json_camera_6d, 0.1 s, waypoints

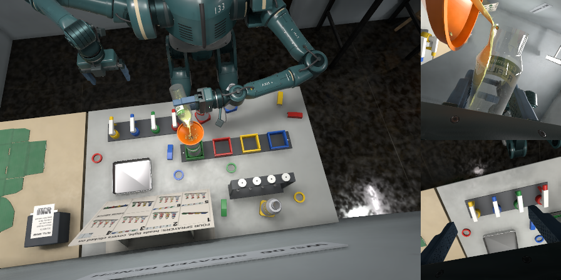R -351 -215 865, 1 34 94, 99 -12 3, 110. L -113 -116 845, -98 18 -7, 3 -24 -97, 49. Base. Camera 1021, -1 -34 -94
{"right": {"position": [-0.351, -0.215, 0.865], "rotation": [-0.126, -0.932, 0.340, 0.992, -0.124, 0.030], "gripper": 0.110}, "left": {"position": [-0.113, -0.116, 0.845], "rotation": [0.196, 0.954, -0.226, 0.026, -0.236, -0.971], "gripper": 0.049}, "base": [0.000, 0.000, 0.000]}

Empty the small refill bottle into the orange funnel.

{"right": {"position": [-0.350, -0.215, 0.865], "rotation": [-0.126, -0.932, 0.341, 0.992, -0.124, 0.030], "gripper": 0.110}, "left": {"position": [-0.111, -0.117, 0.845], "rotation": [0.196, 0.956, -0.218, 0.027, -0.227, -0.973], "gripper": 0.040}, "base": [0.000, 0.000, 0.000]}
